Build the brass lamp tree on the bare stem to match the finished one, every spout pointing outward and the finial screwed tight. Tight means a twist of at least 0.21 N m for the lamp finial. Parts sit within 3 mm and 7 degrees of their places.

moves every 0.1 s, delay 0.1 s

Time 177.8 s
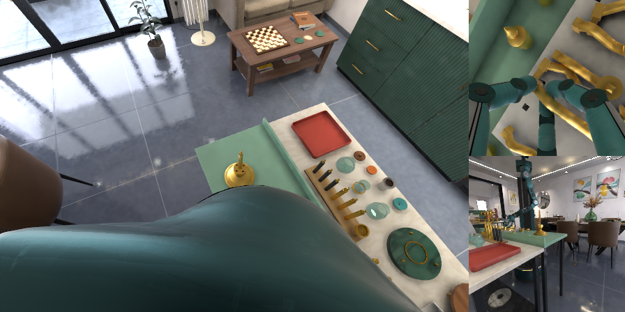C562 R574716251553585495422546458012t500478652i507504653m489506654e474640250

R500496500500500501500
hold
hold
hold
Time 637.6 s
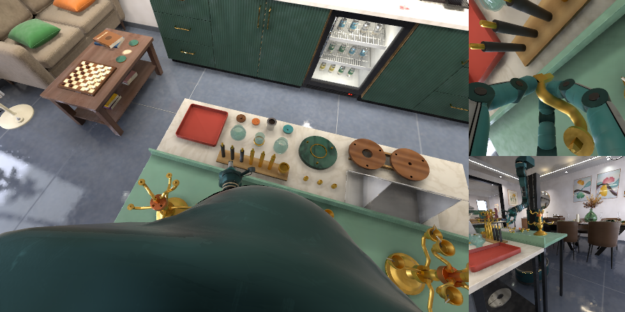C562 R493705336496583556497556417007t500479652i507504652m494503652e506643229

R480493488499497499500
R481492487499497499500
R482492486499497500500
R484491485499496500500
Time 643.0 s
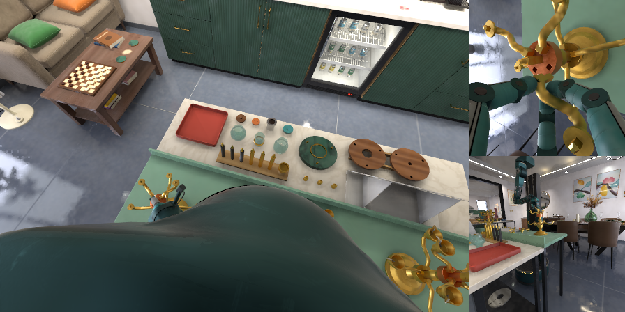C562 R438673290455581537552557437007t500479652i507504652m494503652e536638238

hold
R501500500
R500500500
hold
hold
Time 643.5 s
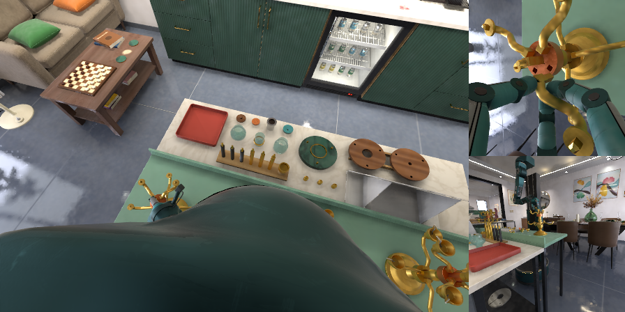C562 R437674291455581537553557438007t500479652i507504652m494503652e535638238

R499501501
R499502502
R498503503501500501500
R498503504
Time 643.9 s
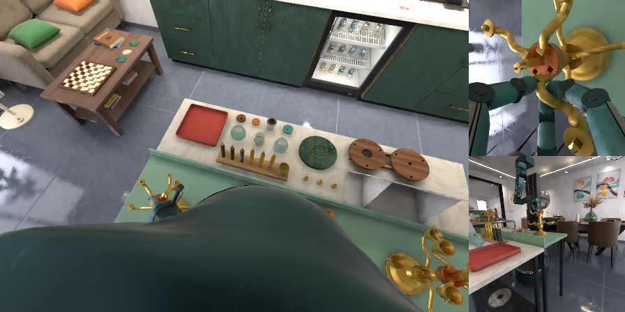C562 R437675291455581537553558438007t500479652i507504652m494503652e535638238

R497504505
R497504505500500501500
R498504504
R498502503
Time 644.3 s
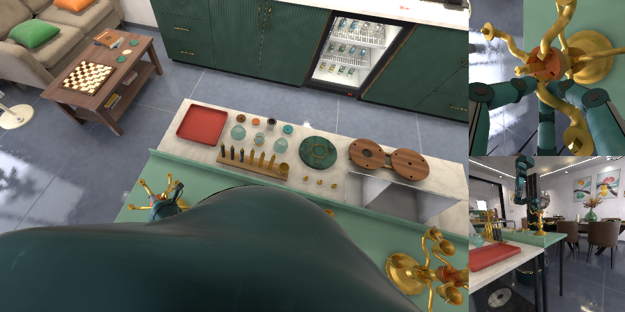C562 R436676293454580538552559438007t500479652i507504652m494503652e533639237

R499501501
hold
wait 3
R500500499
R500501499
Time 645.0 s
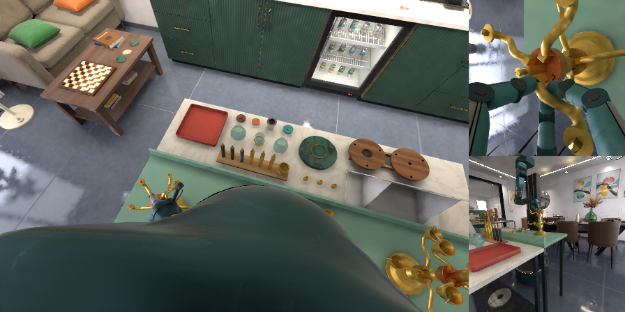C562 R435677294454580538552559438007t500479652i507504652m494503652e532639237

hold
R499501499
R499502499
R500503499
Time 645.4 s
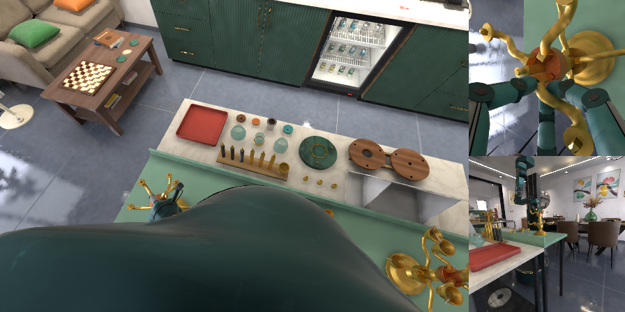C562 R435677293454580538552559438007t500479652i507504652m494503652e532639237

R501504500t500499501i500500501m499500500
R500505500
R500506500t500500501
R500507500t500502501
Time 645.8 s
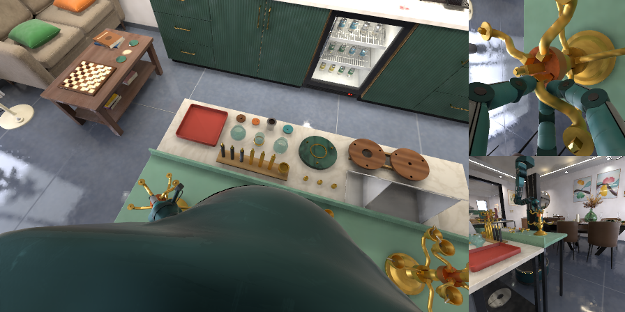C562 R435678293453580538552560439008t500478652i507504653m494503652e532639237

Rt500503501
Rt500503500
Ri500500499m501500500
hold
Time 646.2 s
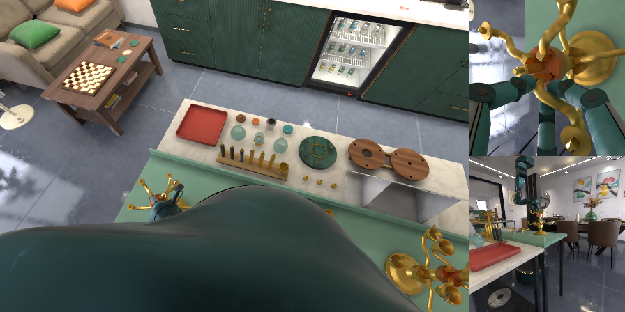C562 R434678293453579538551560439009t500477653i507504653m494504652e532639237

Rt500502500
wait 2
R499506500i499499500
R499505500i498499500
R500503500t500502500
Ri498499500
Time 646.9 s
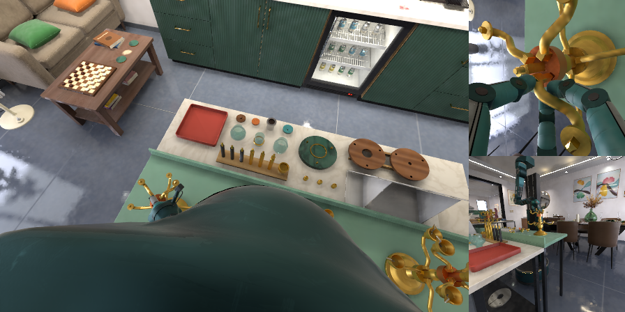C562 R434678293453579538551560439009t500477653i507504653m494503652e532639238

R500502501i498499499
R500501500i498499498
R500501500i499500499
R500500501i500500499m502499499
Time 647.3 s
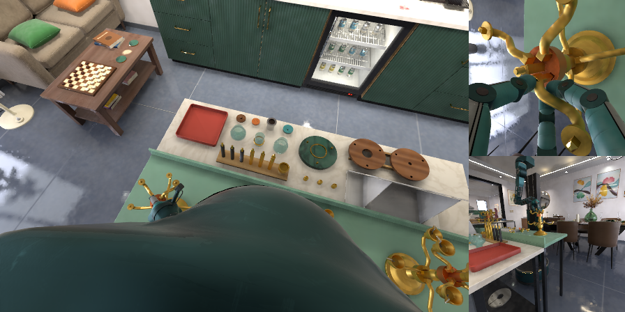C562 R435678293453580538552560439008t500477654i507504653m494504652e533639237

hold
R501500501
hold
hold
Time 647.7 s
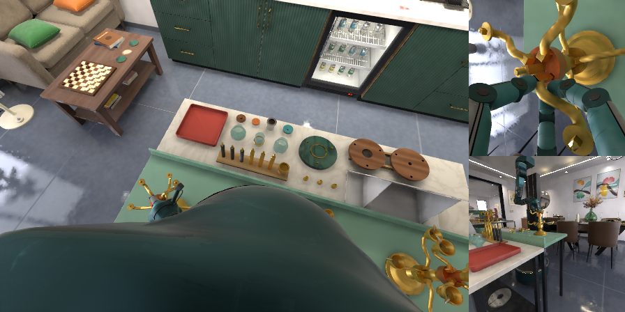C562 R435678293453580538552559438009t500478654i508505653m494503652e533639237

hold
R499500500501500499500
R499499500502500498500
R499499500502501498500
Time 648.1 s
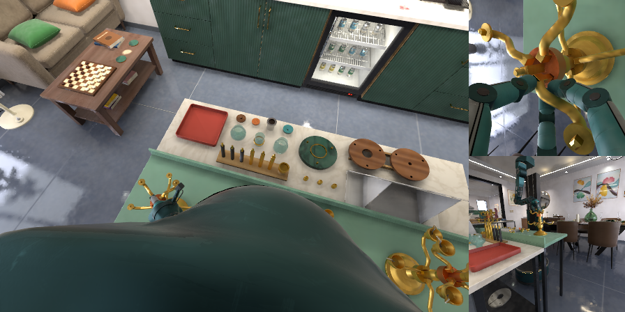C562 R435678293454580538552559439009t500478654i509505653m494503652e533639237

R500499499502501498500i498499499m501500499
R500499499i497498499
Rm502499499
Rm503498498
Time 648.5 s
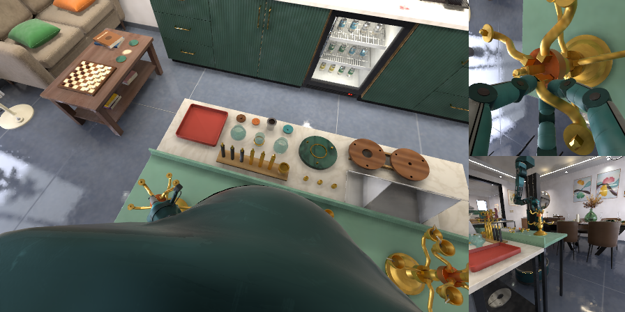C562 R435677293456580541553560440009t500479654i508505653m493504652e533639239

Ri496498499m504498498
Rm505497498
hold
hold
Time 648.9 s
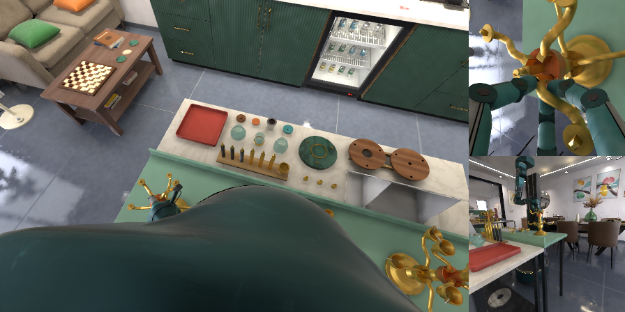C562 R435677293456580541553560440008t500478654i508505653m494504652e532639239

hold
R500500500
hold
R501500501
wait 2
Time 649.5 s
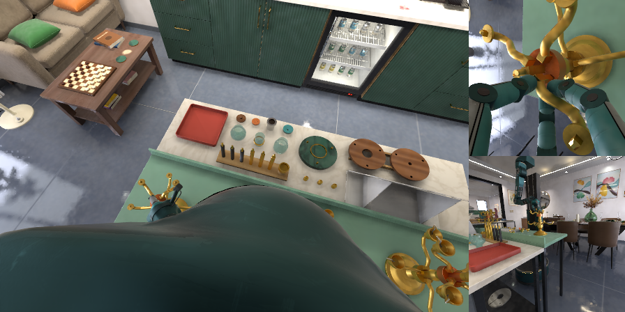C562 R435677294456580541553560440008t500478654i508505654m494503652e532639238

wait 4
R500501500
R500502500
R500503500
R500503500
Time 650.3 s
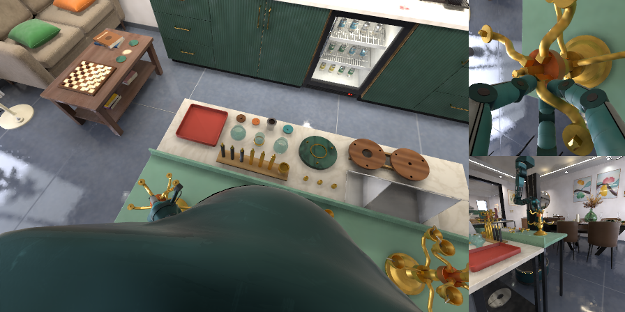C562 R435678294456580541553560440008t500478654i508504654m494503652e532639238

hold
hold
hold
R500501500
R500502500
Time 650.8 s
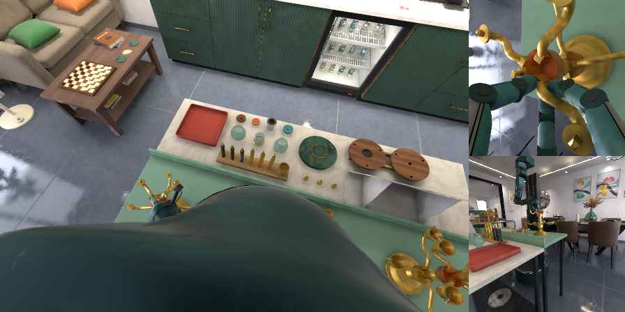C562 R435679294456580541553560440008t500478654i508504654m494503652e532639238

R500503500
R500503499
R500503499
R500503499
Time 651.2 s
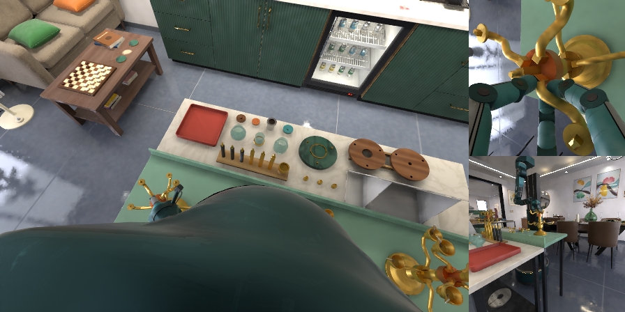C562 R435680294456580541553560440008t500478654i508504654m495503652e532639238

R500503500
R500503500
R500503499
R500502499
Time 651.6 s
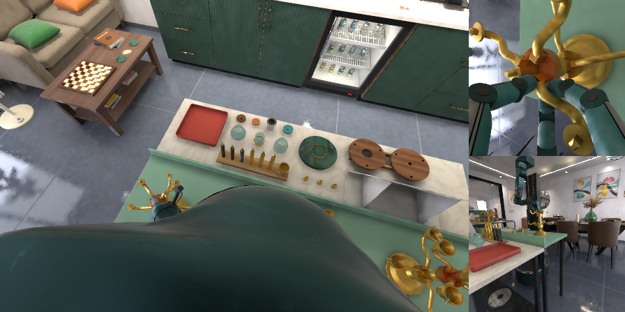C562 R435681293456580541553560440008t500478654i508504654m495503652e532639239

hold
R500500500
hold
hold
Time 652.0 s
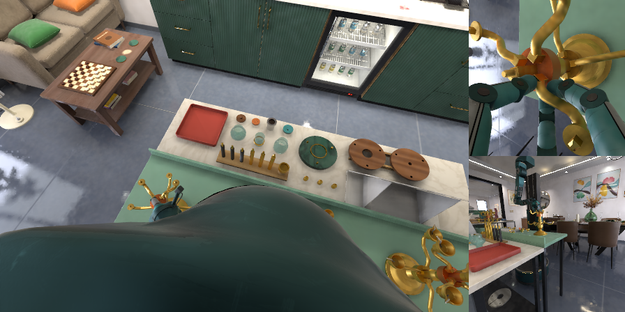C562 R435682293456580541553560440008t500478654i508504654m495503652e532639239

R500501500
R501502499
R501502499
R501502499
hold
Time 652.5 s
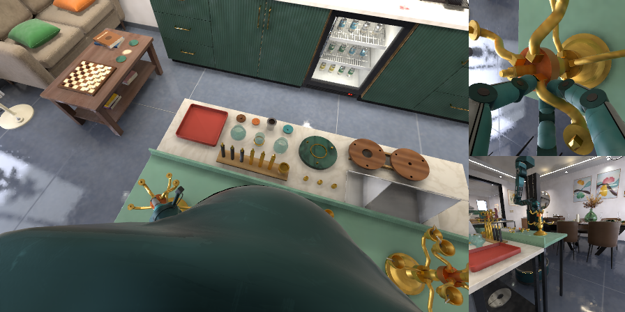C562 R435682293456580541553560440008t500478654i508504654m495503652e532639239

Ri500500499m500500499
Ri502501500m498501500
Ri503501500m498501500
hold
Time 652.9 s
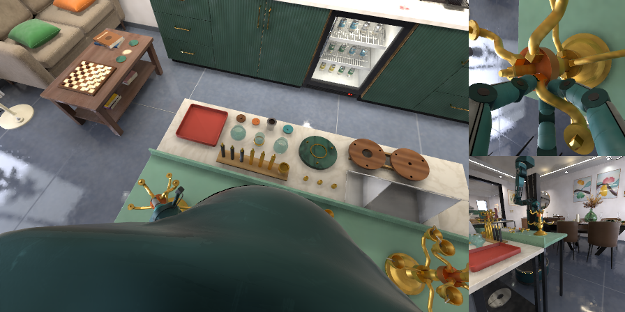C562 R435683293456580541553560440010t500478654i509505654m493504652e532639239

R500501500i499499499m501500499
Ri503501500m497501500
hold
hold
Ri503501500m497501500
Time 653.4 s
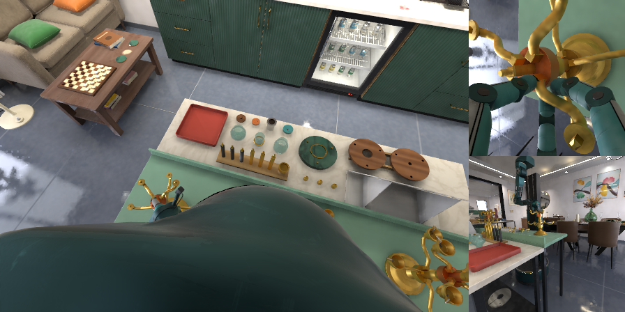C562 R435683293456580541553560440015t500478654i512507654m490506652e532639239

Ri503501500
Rm497501500
Ri503501500
Rm497501500
Ri503501500
Rm497501500
Ri503501500
Rm497501500
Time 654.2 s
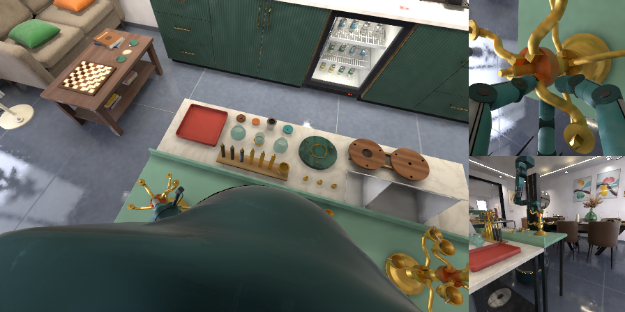C562 R435683293456580541553560440022t500478654i517510653m485508652e532639239

Ri503501500
Rm497502500
Ri503501500m497502500
R500499500m497502500
R501498500i502501499m496502500
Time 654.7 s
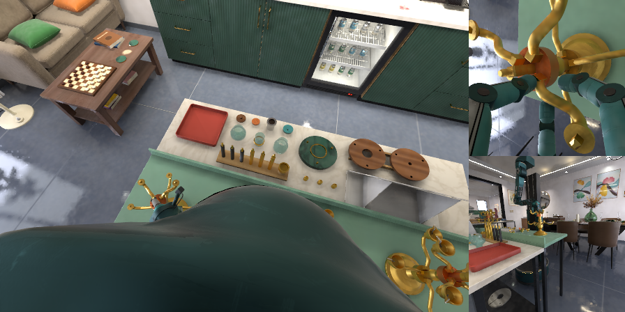C562 R435683293456580541553560440028t500478654i521512653m482511652e532639239

R502497500
R502496500
R502495499
R502494499
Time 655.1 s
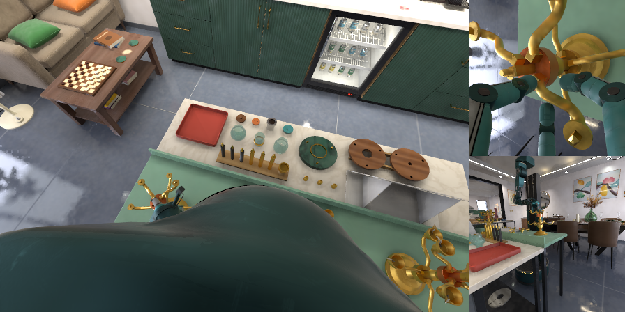C562 R436681293456580541553559440031t500479654i522513653m478512652e533639238

R502495499
R502495499
R502495499
R502494499
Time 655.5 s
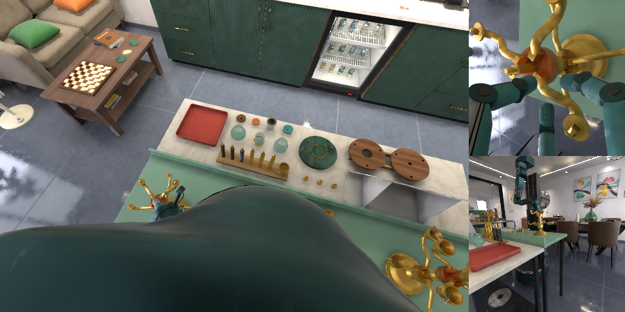C562 R437679292456580541553560440031t500479654i522513652m478513652e534638238

R502494499
R503493499
R503492499
R504491499
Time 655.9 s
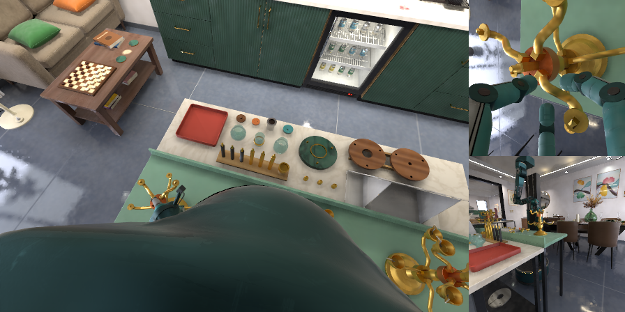C562 R438677292456580541553559440031t500479654i522513653m478513652e535638238

R503491498
R503491498
R503492499
R503494499
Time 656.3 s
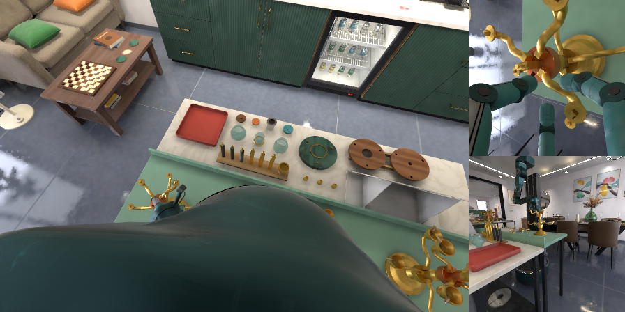C562 R439673291456580541553560440031t500479654i522513653m478513652e537637238

hold
hold
hold
R499494500
R500488500
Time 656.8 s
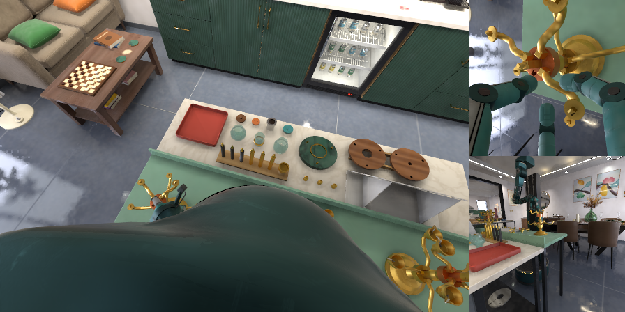C562 R440672291456580541553559440031t500479654i522513653m478513652e538637238

R501486503501500502500
R503489508502501505500
R504490516504503507500
R506489524507505508500
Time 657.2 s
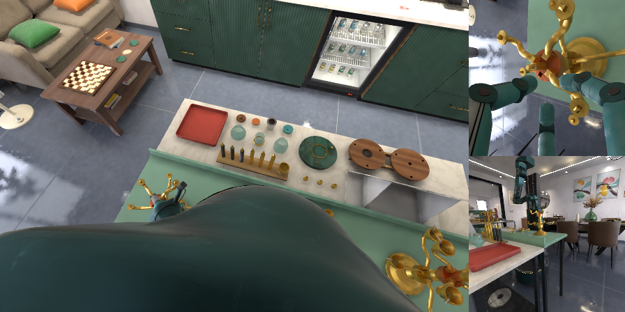C562 R441666293453577542550563440031t500479653i522513652m478513652e538636234

R508489534510507507500
R510490542511508505500
R512492546513508502500
R513495546513507499500
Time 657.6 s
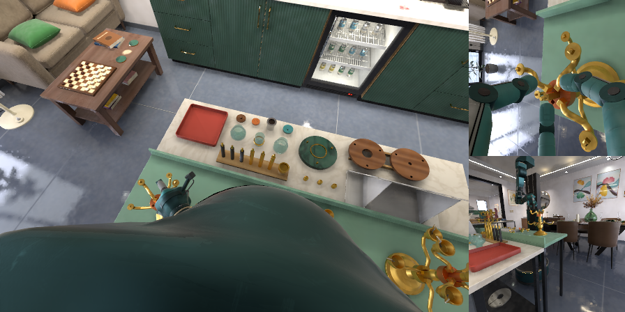C562 R443662306451568555540573444031t500479653i522513652m478513652e534637228

R513499538511504497500
R511500530509503496500
R510501525508502496500
R510502524507502495500
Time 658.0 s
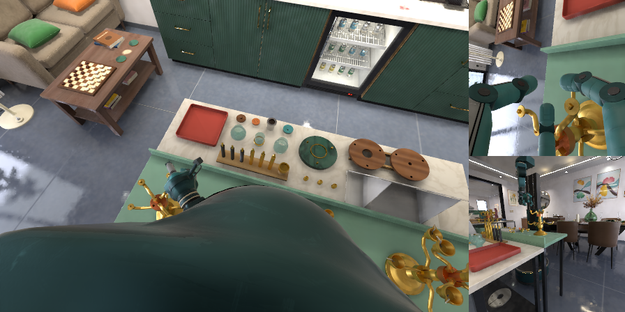C562 R449661322457560568538580454031t500479653i522513652m478513652e524639225

R514506527508501492500
R517509529509500489500
R520513528509498487500
R521516525507497486500
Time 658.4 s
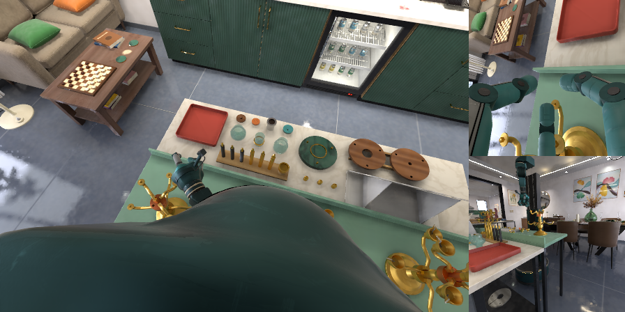C562 R454663333464556575547580463031t500479653i522513652m478513652e516641226

R523519520506496484500
R523521515504495484500
R524521509503494484500
R525521505502494484500
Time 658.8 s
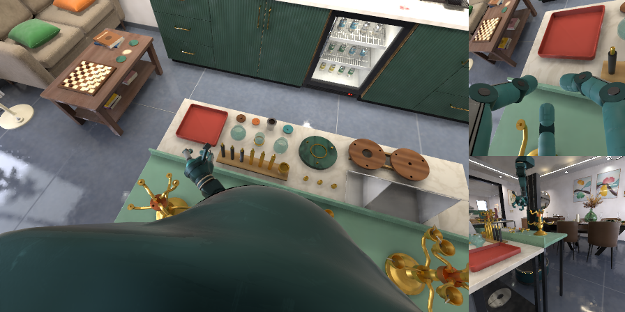C562 R463671342472556578565571473031t500479653i522513652m478513652e508642229

R527522502502494484500
R528522499501494484500
R529522495500493484500
R529522493499493484500
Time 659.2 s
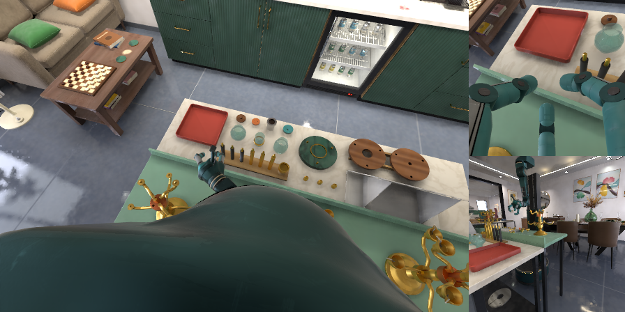C562 R475680343478559578582555482031t500479653i522513652m478513652e503643230

R530523489498493484500
R531523486498492484500
R533523483498492484500
R534522480497492485500
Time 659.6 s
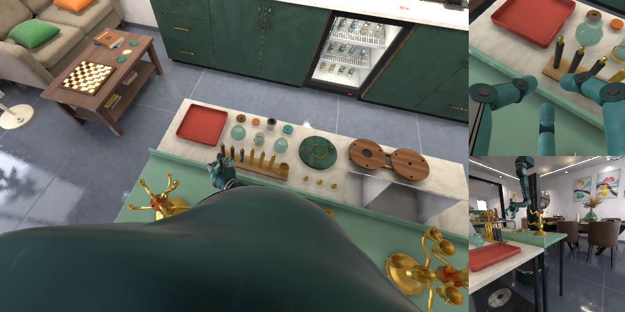C562 R487689338484564575593535491031t500479653i522513652m478513652e499643231

R534522477496493485500
R534522474496493485500
R533521471496493486500
R532520469496493487500
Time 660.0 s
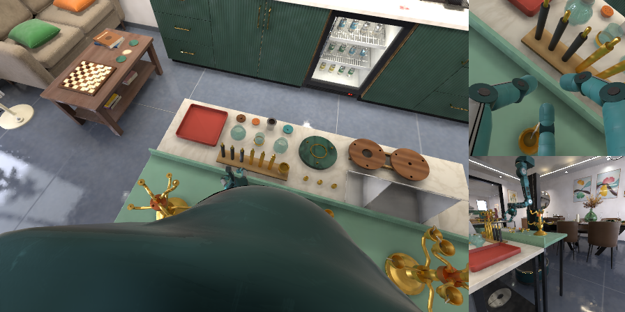C562 R501699329490570571599514501031t500479653i522513652m478513652e494643233

R530519466496494487500
R529519464496495487500
R526518463497496487500
R523517462499496486500
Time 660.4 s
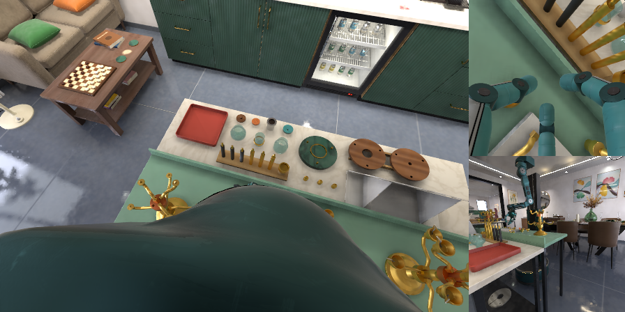C562 R514707315496574567599497510031t500479653i522513652m478513652e489643235

R517516465500495486500
R511514471501495487500
R506512481502495489500
R503510489502495492500
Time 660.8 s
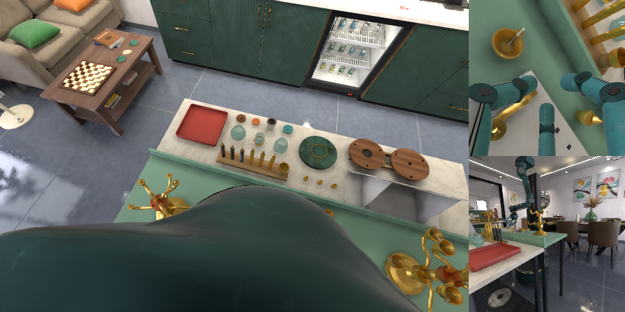C562 R522713301504574568596479517031t500479653i522513652m478513652e482642238

R502510495
R502511499
R501509500
hold
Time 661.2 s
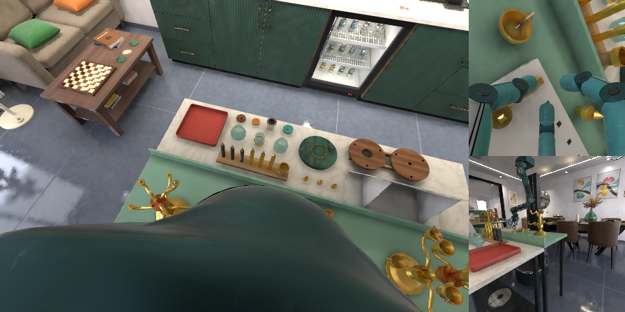C562 R523718298506572569594472521031t500479653i522513652m478513652e481642239

hold
hold
hold
R500502501500500499500
R500505502
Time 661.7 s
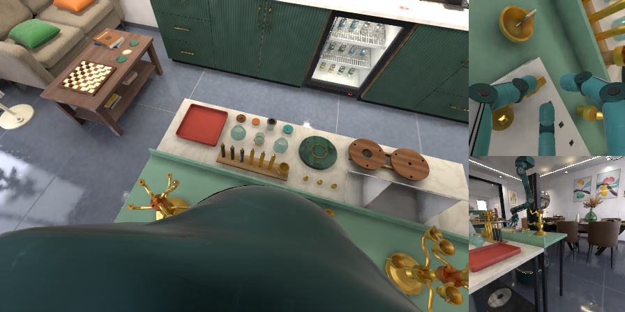C562 R523719298507572569594472520031t500479653i522513652m478513652e481642240

R499507502
R500507502500500499500
R500507502
R500506502
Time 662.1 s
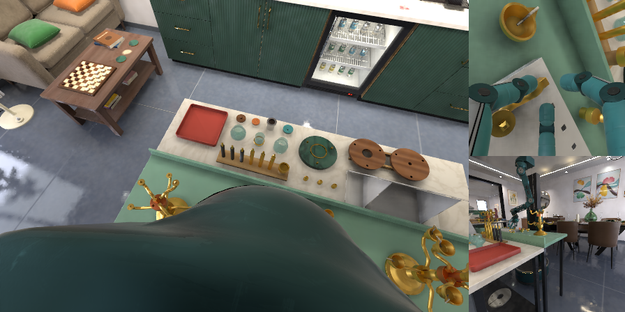C562 R523722299508572569593470521031t500479653i522513652m478513652e482642239

hold
hold
hold
R500502500
R500504500
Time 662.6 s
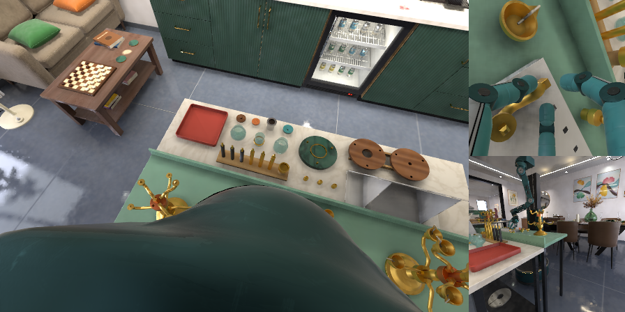C562 R523723299508572569593470521031t500479653i522513652m478513652e483642239

R501505500
R501505500
R500505500
R499504500
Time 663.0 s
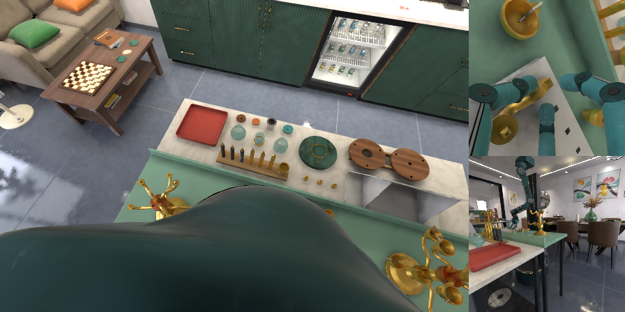C562 R523725299508572569593470520031t500479653i522513652m478513652e484642240

R499504501
R500504501
R500502500
hold
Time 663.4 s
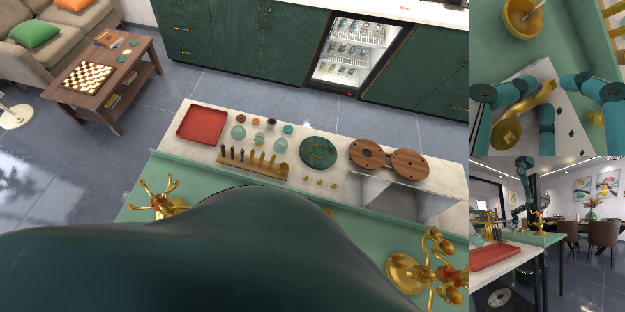C562 R523726299508572569593470520031t500479653i522513652m478513652e485643240

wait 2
Rt500503501m503499501
hold
Rt500503501
Rt500504500m503499501
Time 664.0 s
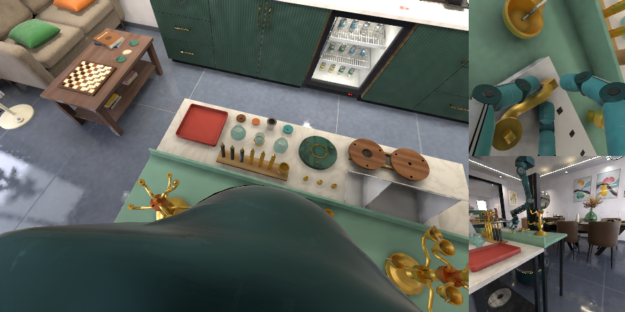C562 R523726299508572569593470521028t500481654i522513652m480511653e485643240

Rt500505499
Rt500506499m503499501
Rt500506498
Rt500506498m503499500
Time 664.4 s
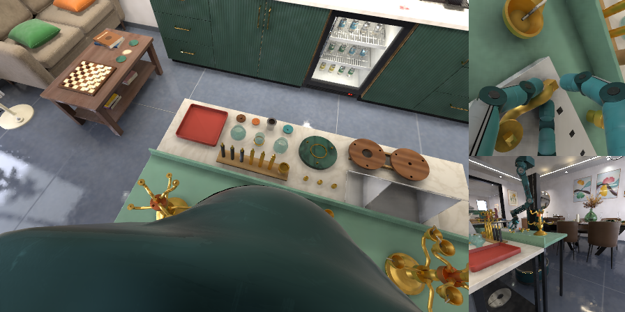C562 R522726299508572569593470521022t500487654i522513652m483510654e485643240

Rt500507498
Rt500507498m503499500
Rt500507497m503498500
Rt500508496
